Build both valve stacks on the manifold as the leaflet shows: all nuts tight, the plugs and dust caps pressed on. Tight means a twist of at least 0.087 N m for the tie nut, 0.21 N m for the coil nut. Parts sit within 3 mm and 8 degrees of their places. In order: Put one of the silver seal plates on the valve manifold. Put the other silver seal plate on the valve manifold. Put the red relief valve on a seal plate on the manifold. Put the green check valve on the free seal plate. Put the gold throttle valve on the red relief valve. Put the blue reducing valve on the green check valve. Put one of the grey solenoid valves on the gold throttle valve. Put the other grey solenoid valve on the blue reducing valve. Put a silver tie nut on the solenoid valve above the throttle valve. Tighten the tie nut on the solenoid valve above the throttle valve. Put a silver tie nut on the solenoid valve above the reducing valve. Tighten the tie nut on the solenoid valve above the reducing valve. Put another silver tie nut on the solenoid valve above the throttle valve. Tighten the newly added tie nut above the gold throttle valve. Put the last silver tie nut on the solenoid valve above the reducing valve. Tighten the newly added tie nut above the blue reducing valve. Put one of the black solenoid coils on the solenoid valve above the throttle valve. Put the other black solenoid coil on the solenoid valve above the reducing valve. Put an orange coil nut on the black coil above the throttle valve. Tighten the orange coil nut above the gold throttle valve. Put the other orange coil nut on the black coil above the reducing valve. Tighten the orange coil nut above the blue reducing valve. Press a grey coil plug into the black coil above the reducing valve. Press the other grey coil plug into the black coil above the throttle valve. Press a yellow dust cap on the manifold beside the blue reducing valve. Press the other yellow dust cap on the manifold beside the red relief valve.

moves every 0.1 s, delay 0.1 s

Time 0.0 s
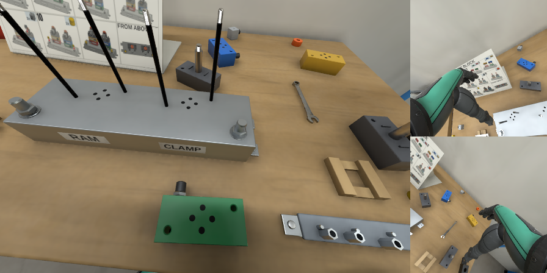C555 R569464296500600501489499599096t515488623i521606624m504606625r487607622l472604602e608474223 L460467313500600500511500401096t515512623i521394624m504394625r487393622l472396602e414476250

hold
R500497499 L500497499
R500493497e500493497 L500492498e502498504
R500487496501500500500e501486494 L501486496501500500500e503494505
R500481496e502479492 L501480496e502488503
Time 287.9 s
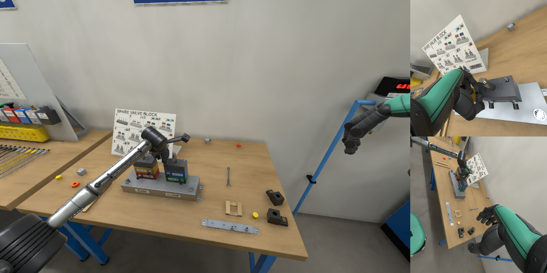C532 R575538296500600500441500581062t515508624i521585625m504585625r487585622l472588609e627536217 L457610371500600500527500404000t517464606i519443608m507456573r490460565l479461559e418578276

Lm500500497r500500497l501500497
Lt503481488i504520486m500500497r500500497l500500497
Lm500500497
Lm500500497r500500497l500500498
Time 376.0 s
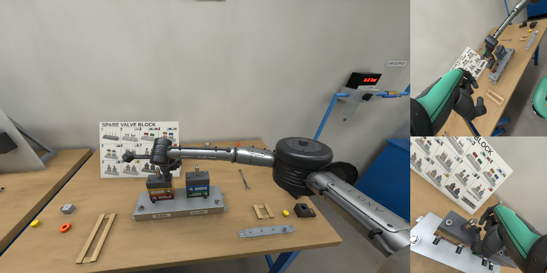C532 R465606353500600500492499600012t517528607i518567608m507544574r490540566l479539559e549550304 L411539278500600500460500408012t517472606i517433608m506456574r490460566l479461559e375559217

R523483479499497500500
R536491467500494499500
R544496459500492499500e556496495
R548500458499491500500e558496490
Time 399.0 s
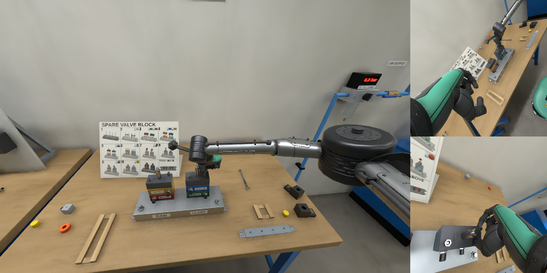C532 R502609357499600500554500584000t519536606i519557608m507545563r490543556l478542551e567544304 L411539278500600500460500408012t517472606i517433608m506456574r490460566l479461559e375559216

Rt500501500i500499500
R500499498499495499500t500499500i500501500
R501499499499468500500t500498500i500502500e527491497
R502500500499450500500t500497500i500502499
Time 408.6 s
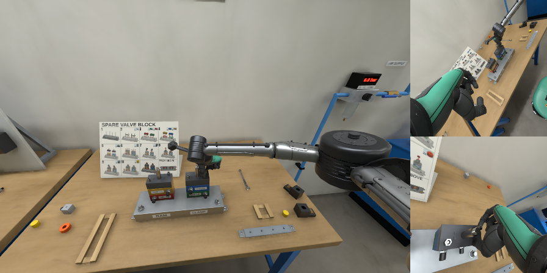C532 R502609357500600499521501598003t519534605i518560608m506545563r490543556l478542551e576545302 L411539278500600500460501408012t517472606i517433608m506456574r490460566l479461559e375559217

R499500501500442501500t499494500i499507499m500499506r500497503e541493485
R499499501500443501500t499503501i500500499m500499511r500498510l501497509
R500498501500449502500t499504501i500499500l501498508e520490491
R500499502500456502500i500501500
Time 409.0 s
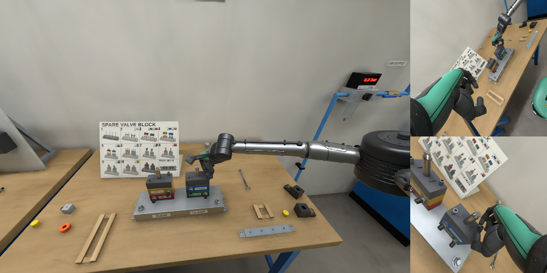C532 R502609357502600499445502584006t517533606i518564608m506543573r490540564l479539558e588542298 L411539278500600500460500408012t517472606i517433608m506456574r490460566l479461559e375559217

R500498503501460502500t500502500i500502500
R499499502501461502500
R499499502500462501500
R499499501500472501500t500502500e491508504
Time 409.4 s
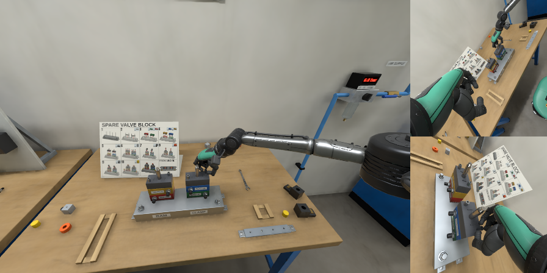C532 R501609358501600500409501541005t517535606i518566608m506544574r490540566l479539559e588545298 L411539278500600500460500408012t517472606i517433608m506456574r490460566l479461559e375559217

R500499500500489501500
R501499500500509500500t500499499i500498499
R501500500500525500500t501505496i501492497m500500498r500500498l500500498
R501499499500534500500t502512492i503486493m500500497r500500497
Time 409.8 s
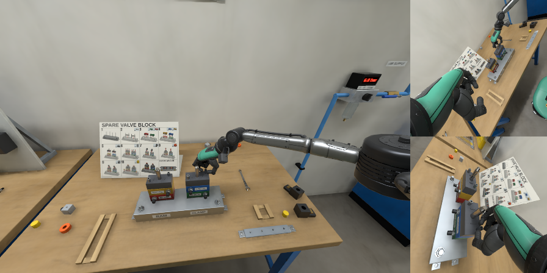C532 R502609358501600500412501547003t518536605i518563607m506544574r490540566l479539559e588543298 L411539278500600500460500408012t517472606i517433608m506456574r490460566l479461559e375560217

R501500498500537500500t502517490i503483491m500500497r500500497l501500497e501480500
R500500498500538500500m500500497r500500497
R499499498501540499500t502516491i501485492m500500497r500500497l501501498
R500499499501544499500i496486492m500500497l501501498
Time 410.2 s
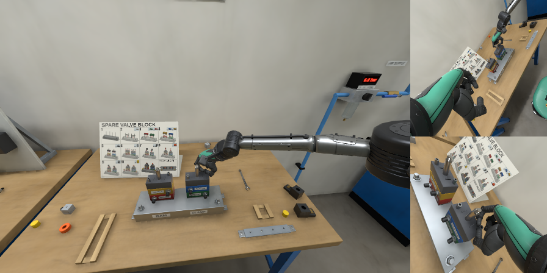C532 R502609357500600499449501586000t516540604i524560606m506544570r490540562l479539556e587538298 L411539278500600500460500408012t517472606i517433608m506456574r490460566l479461559e374559217

R501500500501546499500t505516490i498484490m500500497r500500497l500500498
R502500500500547499500m500500497l500500498e473502511
R502500500500546499500
R501500500500546499500m500500497r500501497l500501498e463503511
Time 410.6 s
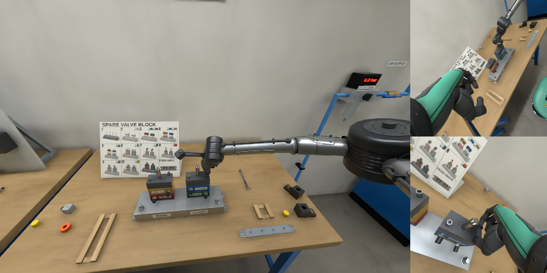C532 R502609357500600500512500599000t519539605i518560607m506544566r490540559l479540554e577539302 L411539278500600500460500408012t517472606i517433608m506456574r490460566l479461559e375559217

R501500500500547499500
R501500500501547500500t501516490i503484491m500501498
R502500499500533500500t500508496i501492496m500501500r500500501
R502500500500512500500t500500499i499500500m500500502l500499501
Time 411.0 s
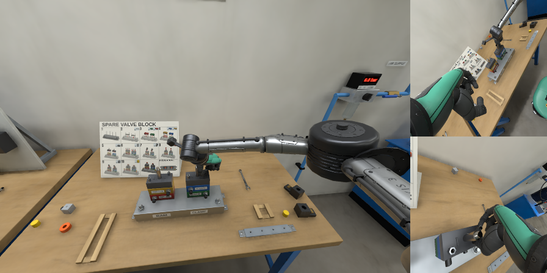C532 R502609356500600500567500575000t520539606i519559607m506544564r490541557l478541552e563542305 L411539278500600500460500408012t517472606i517433608m506456574r490460566l479461559e375559217

R503501500499485500500t500499500i500501500m500499502r500499501e511493499
R503501500499461500500t500499500i500503500
R502500501499447500500t500498500i500503500
R502501501499442501500t499497500i499504500e549492487
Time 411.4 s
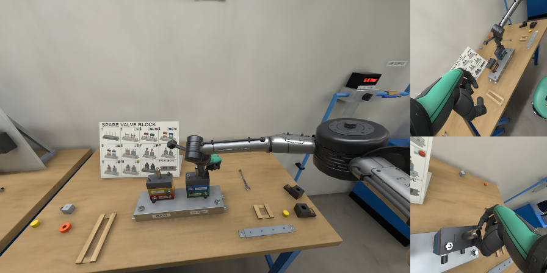C532 R502609357501600499530500595002t520536606i518562607m506544566r490540558l478540553e572540304 L411539278500600500460501408012t517472606i517433608m506456574r490460566l479461559e375559217

R500500501500442502500t498492501i499504500m500500503r500500503l501500502
R499500500500443502500t498492501m500500506r500500504
R499500500500448501500t498504501i500496501m500500508r500500507l501499506e523493490
R499499500500455501500t499505500i500496501
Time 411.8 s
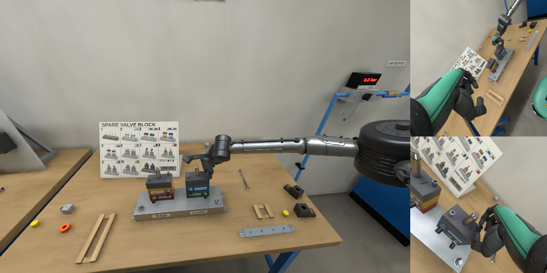C532 R502610357502600499454501589009t518530607i518565607m506543571r490540562l479539556e586537299 L411539278500600500460500408012t517472606i517433608m506456574r490460566l479461559e374559217

R499498501500460502500t500504499i501496500l500500504
R498498501500462502500t500502499i500499500
R498498502500463502500t500501500
R498498501500463502500t500501500e496528501
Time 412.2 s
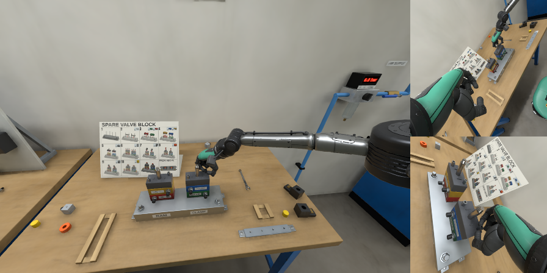C532 R502609357502600500414502551002t517535606i518561608m506543574r490540566l479539560e588539298 L411538278500600500460500408012t517472606i517433608m506456574r490460566l479461559e375559217

R499499500500474502500t500502500
R500500500500492502500t500501500
R500500500501512500500t501503497i501494497m500500499r500500499l500500499
R501500499501528499500t501510493i502488493m500500497r500500497l500500497
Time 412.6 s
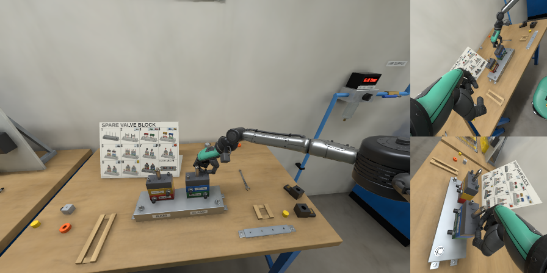C532 R502610358500600500407500538000t518536606i518560607m506543574r490540566l479539560e587545298 L411539278500600500460500408012t517472606i517433608m506456574r490460566l479461559e375560217

R501499499500536500500t503516489i504483489
R501499498500537500500t503516490i504483489m500500497r500500497l501500497
R501499498500537500500t502516490i504482489m500500497r500500497l501501498
R500499498500540500500m500500497l501501498e490492505
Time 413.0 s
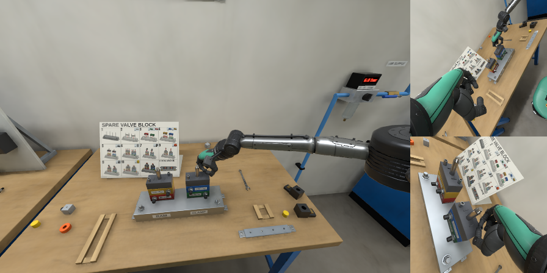C532 R502610357500600500438501579000t519538605i518559607m507543570r490540562l479539556e588539297 L411539278500600500460500408012t517472606i517433608m506456574r490460566l479461559e375559217

R500499498501544500500m500500497r500500497l500500498
R501499498501546499500m500500497l500500498
R501499498500546499500t501515490i504483489m500500497r500501497l500500498
R501499498500546499500t501514491i504484489m500500497l500501498e466503512
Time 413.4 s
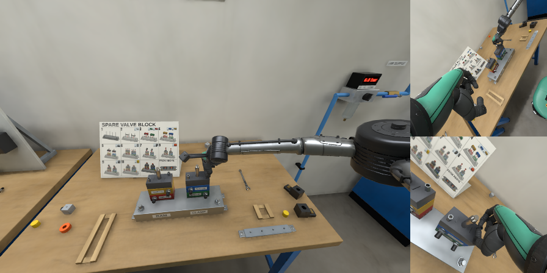C532 R502609357500600500498500600000t519538605i518559608m507544566r491540559l479540553e580539301 L411539278500600500460500408012t517472606i517433608m506456574r490460566l479461559e375559217

R501499498501547499500t500513492i503485490m500500497l500501498
R501498499501546499500t500512493i503486491m500501498r499501498
R501498499500545500500t500511493i503487492r499501499e460507507
R500498499500531500500t500505497i500494497
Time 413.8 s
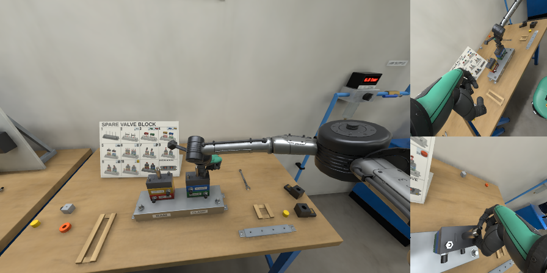C532 R502609356500600500560500580000t519538606i519558608m507544563r490541557l479541552e565542305 L411538278500600500460500408012t517472606i517433608m506456574r490460566l479461559e375559217

R501498499500510499500t500500499i499500500m500499501r501499501l500500501
R502499500500482500500t500499500i500502500
R502499500500459501500t500498500i500503500
R502499500499446501500t500498501i500503500e548490490
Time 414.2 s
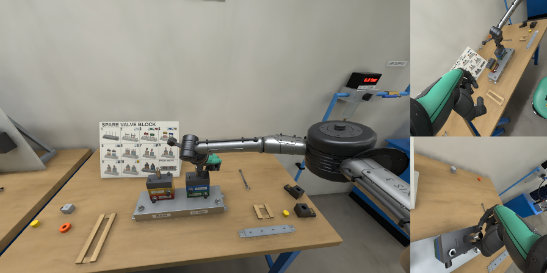C532 R502609357500600500546500589001t519536606i518560608m507543564r491540558l478541552e569541304 L411539278500600500460500408012t517472606i517433608m506456574r490460566l479461559e375559217

R501500501499442501500t500497500i499504500
R500500501500442501500t499493500i499504500m500500505r499500503l500500502e542493486
R499500500500443501500t499495501i500501500m500500509r499500507l501498505
R499499500500448501500t499504500i501495500m500500509r499500508l501498507e524492489
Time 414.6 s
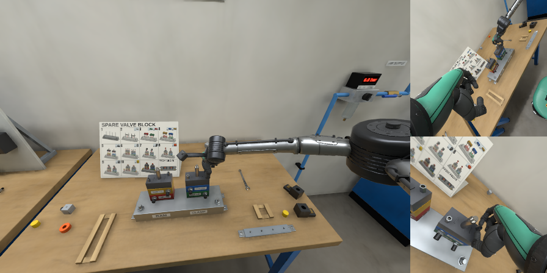C532 R502609357501600499468501595009t518530606i518564608m507543569r490540561l478540555e584538299 L411538278500600500460500408012t517472606i517433608m506456574r490460566l479461559e374559217

R500499501500456502500t500505500i501495500
R499498501500461502500i501495500
R499500501500462502500t500502500i500500499
R499499501501462502500i500500499
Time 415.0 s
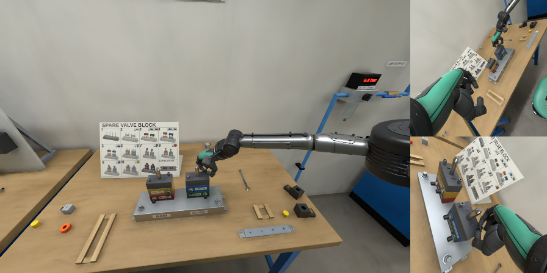C532 R502609357501600499421502561001t518535606i519560608m507543574r490540566l479539560e588539298 L411539278500600500460500408012t517472606i517433608m506456574r490460566l479461559e375560217

R499499501501463502500e495529502
R499499500500474502500
R499500500500489501500t501504497i501494498m500500499r500500499l500500499
Rt501512492i502487493m500500497r500500497l500500497
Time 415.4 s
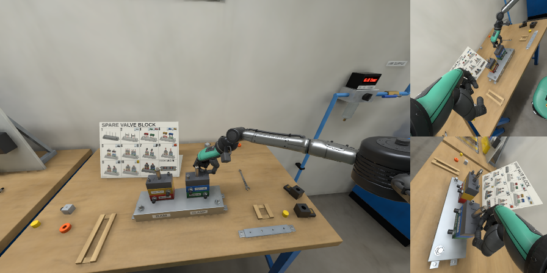C532 R501609358500600500404500528000t518536606i519560607m507543574r490540566l479539560e586546298 L411539278500600500460500408012t517472606i517433608m506456574r490460566l479461559e375559217

Rt502518488i503482489
Rm500500497r500500497l501500497
R500499500500503500500t502518489i504483489m500500497r500500497l501501497
R499498500500507500500i503482489m500500497
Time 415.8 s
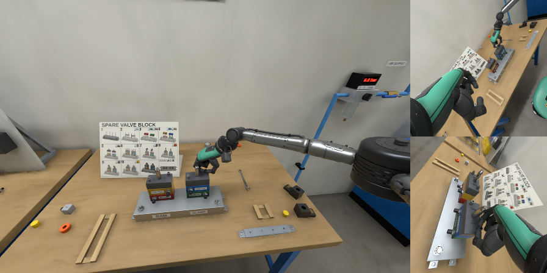C532 R501609358500600500405500530000t518537606i519558607m507543570r490540562l479539556e587546298 L411539278500600500460500408012t517472606i517433608m506456574r490460566l479461559e375559217

R500499500500518500500t502517489i503483489m500500497r500500497l500500498
R500499500500529500500t502516489i504484489m500500497r500501497l500500498
R501499499500537499500t501515491i503486491m500500497l500500498e507488497
R501499499499539499500t501513492i503487492m500500497r500501497l500501498
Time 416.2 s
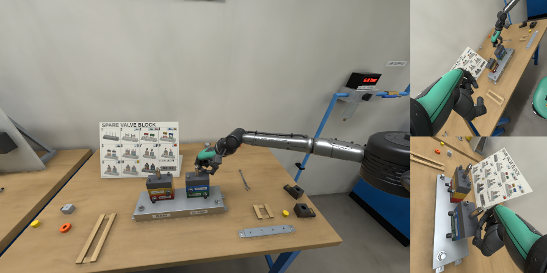C532 R502609358500600500422500562000t519537606i518558608m507543566r490541559l479540553e589542297 L411539278500600500460500408012t517472606i517433608m506456574r490460566l479461559e375559217

R501500498500540500500t501512492m500500497
R501499498500543500500t500511493i502488493m500501498r500501498l500501499
R500499498500546500500i502489493l500501499
R500499499500547499500t500510494m500502499r500501499e475502511
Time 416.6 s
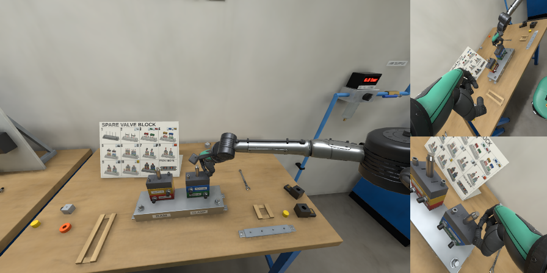C532 R502609357499600499471500596000t519537606i518558608m507544563r490542557l478541551e586542299 L411539278500600500460500408012t517472606i517433608m506456574r490460566l479461559e375559217

R500499498500546499500r500501499
R501499498500546499500i502490494
R500499499500547499500t500509495e462504510
R500499499500547499500
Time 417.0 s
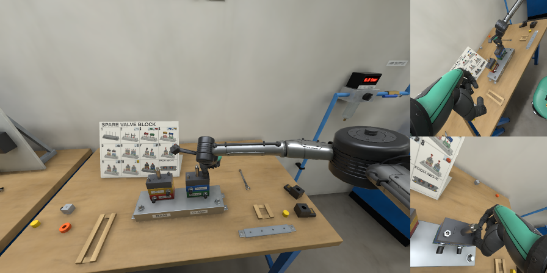C532 R502609357499600500537500593000t518537606i518558608m507545563r490543556l478541551e572544303 L411539278500600500460500408012t517472606i517433608m506456574r490460566l479461559e375559217

R500498498500542499500t500507496i501493496
Rt500502499i500498499
R501499499500499499500t500499500i500501500
R501499500499472500500t500498500i500502500e524492497
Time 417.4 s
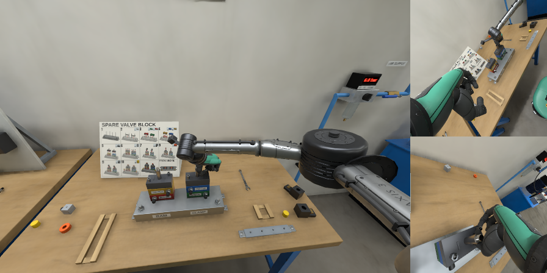C532 R502609356500600500565500576001t518536606i518558608m507545563r490543556l478541551e564546305 L411539278500600500460500408012t517472606i517433608m506456574r490460566l479461559e375559216

R502499500499453500500t500498500i499502500
R502500500499444500500t500497501i499503500e548490489
R501501501500443501500t500494500i499506500m500499502r500499502l500499501
R500500501500442501500m500498506r500499504l500499503e541495485
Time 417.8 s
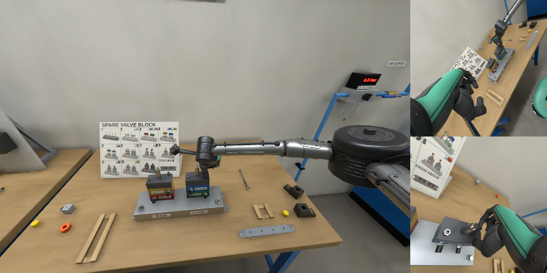C532 R502609357501600500499500600006t518533607i518562608m507545563r490542556l478541551e580542301 L411539278500600500460500408012t517472606i517433608m506456574r490460566l479461559e374559217

R500500501499444501500t499504500i500495500m499498511r500498510l501498509e529493488
R499500501499450501500t499505500i501495500e519492491
R499499501500457502500i501494500
R499499501500461502500t500502499i501496499l500500501
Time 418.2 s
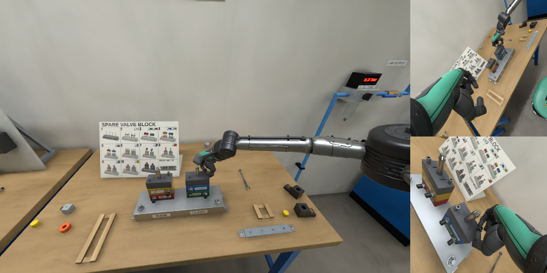C532 R502609357501600499433501574002t517535607i518560608m506543573r490540566l479539560e588540298 L411538278500600500460501408012t517472606i517433608m506456574r490460566l479461559e375559217

R500499502500462502500
R499499502500462501500t500497499i500499499
R499499501500471502500t501505496i501492496m500500499r500500498l500500499e493521502
R499500500500489502500t502513492i503486491m500500497r500500497l501500497
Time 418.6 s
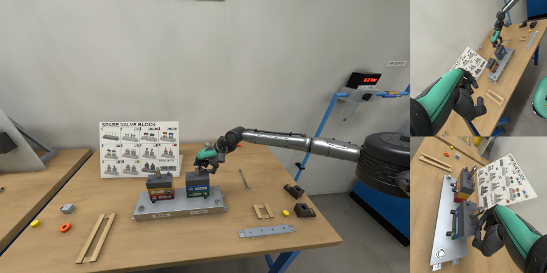C532 R501609358501600500406500533001t518534606i519557607m506543574r490540566l479539559e587546298 L411539278500600500460500408012t517472606i517433608m506456574r490460566l479461559e375559217

R501500500500510500500t503519489i504482488
R502500499500526499500t502516491i504484490m500500497r500500497
R502500498500535500500t501512494i503486493m500500497r500500497l501500497
R501501498500538500500t501513493i503486492m500500497
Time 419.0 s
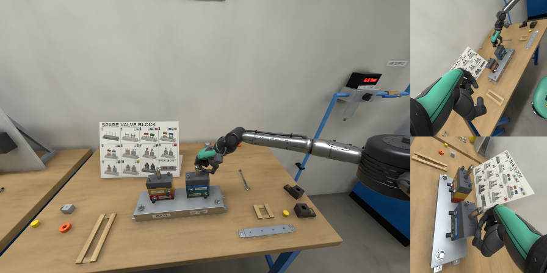C532 R502609358500600500419500558000t518536605i518557608m506543570r490540562l479539556e589543297 L411539278500600500460500408012t517472606i517433608m506456574r490460566l479461559e375559217

R501501497500539500500i503485491m500500497r500500497
R501501497500541500500t501512493i503487491m500500497r500500497l500500498
R501501497500544500500t500510494i502488492m500500497l500500498
R500501497500546499500t500509495i502489493m500500497r499501498e478501510
